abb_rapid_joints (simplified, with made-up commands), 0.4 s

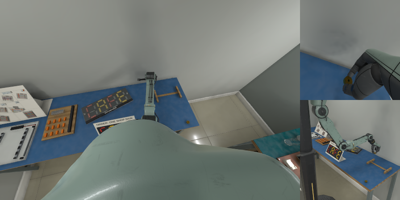R joints 17 26 80 -4 -67 6, 728 -193 86, 1 -1 -100, 92 -38 2, 10, tips 19 37 148, 20 78 149, 8 54 76, -14 52 67. Torso joints 698. Base. Camera 96 -18 863, 50 -14 -86, -26 -96 0
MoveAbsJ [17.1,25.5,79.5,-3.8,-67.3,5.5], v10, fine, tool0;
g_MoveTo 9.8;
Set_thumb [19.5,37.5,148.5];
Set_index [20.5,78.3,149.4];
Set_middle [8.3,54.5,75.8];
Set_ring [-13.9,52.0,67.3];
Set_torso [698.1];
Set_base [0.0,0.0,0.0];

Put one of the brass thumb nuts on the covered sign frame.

MoveAbsJ [9.3,21.7,86.0,-4.1,-70.2,6.2], v300, fine, tool0;
g_MoveTo 0.0;
Set_thumb [20.4,43.7,147.1];
Set_index [21.0,72.3,148.0];
Set_middle [8.2,53.7,76.4];
Set_ring [-13.9,52.1,67.4];
